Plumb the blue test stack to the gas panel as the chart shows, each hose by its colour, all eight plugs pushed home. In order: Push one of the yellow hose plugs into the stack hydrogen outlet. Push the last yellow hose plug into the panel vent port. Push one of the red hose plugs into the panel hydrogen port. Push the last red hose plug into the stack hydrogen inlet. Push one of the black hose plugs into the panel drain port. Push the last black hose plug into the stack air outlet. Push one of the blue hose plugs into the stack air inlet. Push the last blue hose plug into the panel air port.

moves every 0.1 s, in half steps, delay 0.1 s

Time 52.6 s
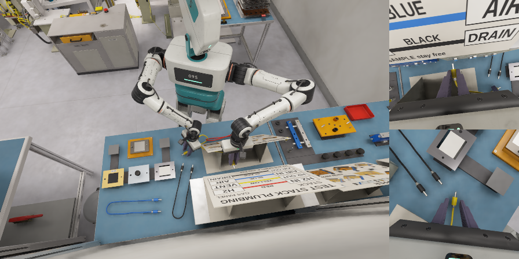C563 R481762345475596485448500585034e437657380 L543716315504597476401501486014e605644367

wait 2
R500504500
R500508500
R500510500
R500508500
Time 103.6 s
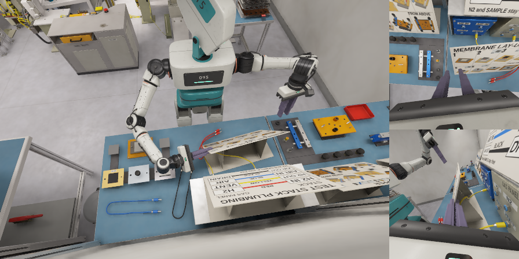C563 R517718335591520535521551417002e415708370 L608692371508598479405501469028e642666432

R494500513500502500500
R494500513500502500500
R494500513500502500500
R494500513500502500500 L500500500
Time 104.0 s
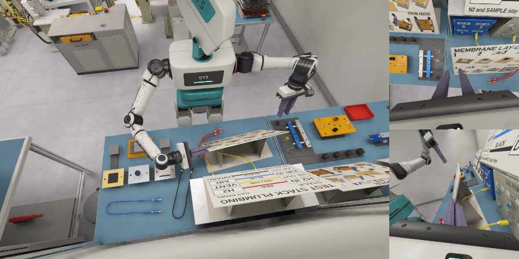C563 R515718338592520533518551416002e410709373 L608692371508598479405501469028e642666432

R495500512500502500500
R494500513500502500500
R494498513500502500500
R494500513500502500500
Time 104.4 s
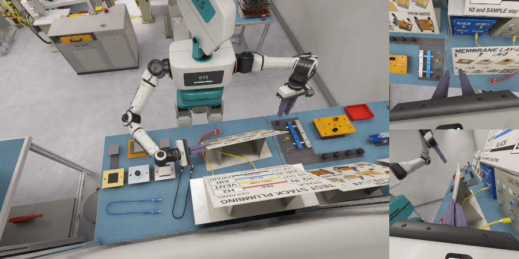C563 R514718340593520530516551416002e407710376 L608692371508598479405501469028e642666432

R494500513500502500500
R494500513500502500500
R496500515500502500500
R496500515
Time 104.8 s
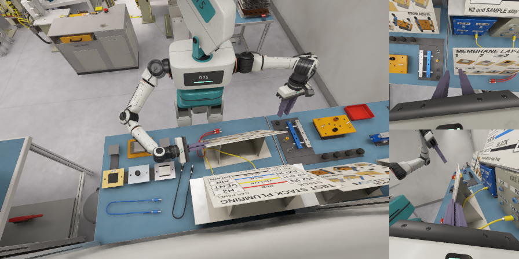C563 R513718343594520527514551415002e403711379 L608692371508598479405501469028e642666432

R496500515500500500500
R498500509500500500500
R499502504
hold
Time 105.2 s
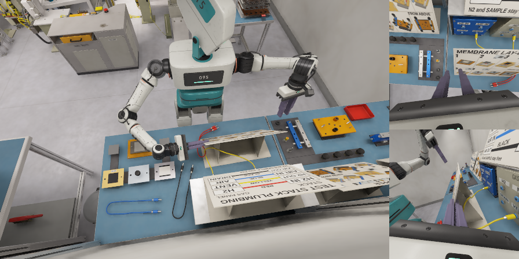C563 R512718345595520526512551415002e400711381 L608692371508598479405501469028e642666432

hold
hold
hold
R500500503500498500520
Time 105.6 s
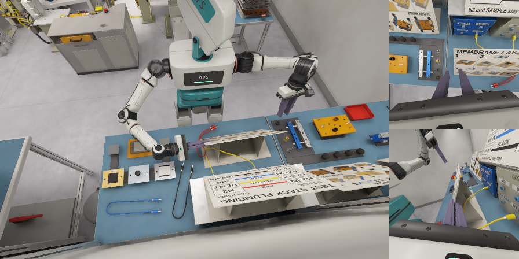C563 R512718345595520526512551415002e400711381 L608692371508598479405501469028e642666432

hold
hold
R500500500
hold
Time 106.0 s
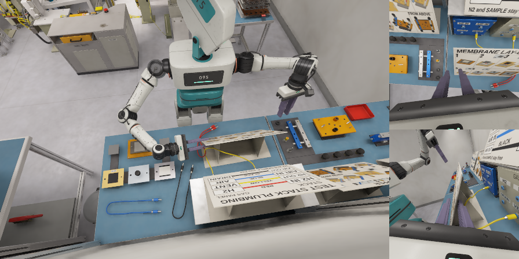C563 R512718345594520526513551415022e400711381 L608692371508598479405501469028e642666432

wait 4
R498500499
hold
hold
R482496493
R465492486
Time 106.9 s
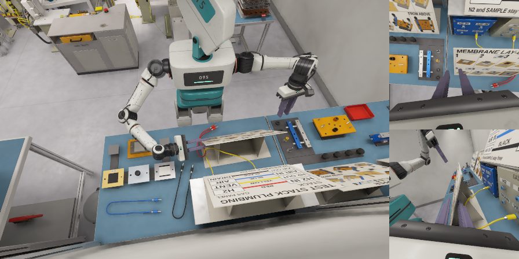C563 R512718345594520526513551415022e401711381 L608692371508598479405501469028e642666432

R447492485499502502500
R439492489496500505500
R451500506492494509500e472476508
R468508523489492514500
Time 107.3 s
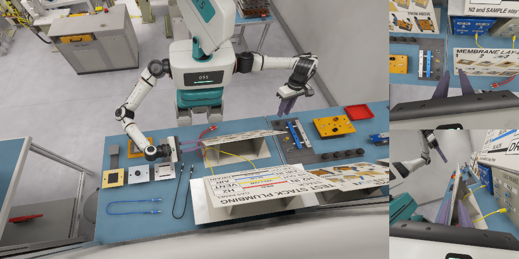C563 R502717342594522526512550414022e396708384 L608692371508598479405501469028e642666432

R484516539485488519500
R489520548485486521500
R492522550484486523500
R493522549482486522500
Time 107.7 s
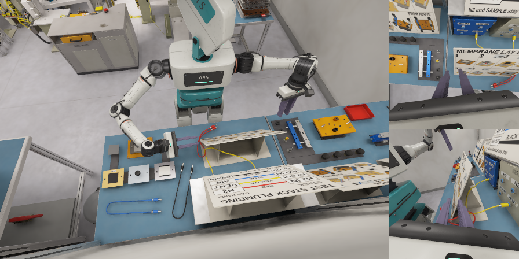C563 R497719350588537530513542410022e391703385 L608692371508598479405501469028e642667432

R495522547482488522500
R493522549482488522500
R492522548482486522500
R493522546481486523500
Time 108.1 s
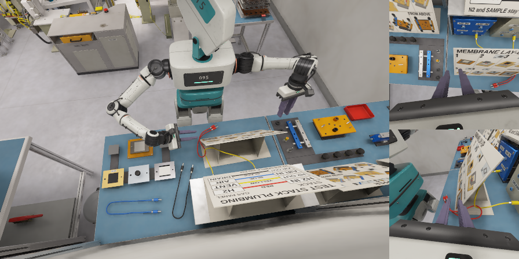C563 R496724361578555531515532406022e389700386 L608692371508598479405501469028e642667432

R502524545482486524500e504482485
R508526543484486523500
R522528539482486522500
R535532536482486522500
